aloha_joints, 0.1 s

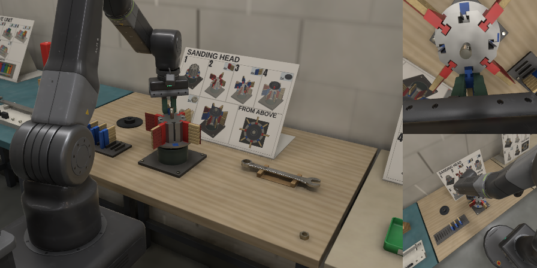R joints -15 39 88 0 53 -28, 549 60 123, 0 0 -100, -67 74 0, 11. Torso joints 477. Base. Camera -416 -582 603, 79 44 -42, 49 -87 1
[-0.254, 0.676, 1.542, 0.002, 0.921, -0.483, 0.10, 0.477, 0.000, 0.000, 0.000]

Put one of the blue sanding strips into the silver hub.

[-0.255, 0.684, 1.545, 0.002, 0.910, -0.482, 0.00, 0.477, 0.000, 0.000, 0.000]
